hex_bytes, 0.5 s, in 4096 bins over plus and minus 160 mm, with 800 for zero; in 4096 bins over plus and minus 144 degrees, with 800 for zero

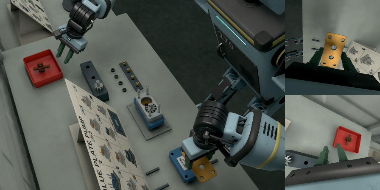R -324 841 841, -50 85 -16, -78 -36 51, 28. L 152 795 378, 0 100 0, -89 0 -45, 58. Base. Camera 992, -1 79 61, 100 1 0

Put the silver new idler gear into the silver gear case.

8ED1F762B8EA79D5B6BE5800800800800800800909800800800
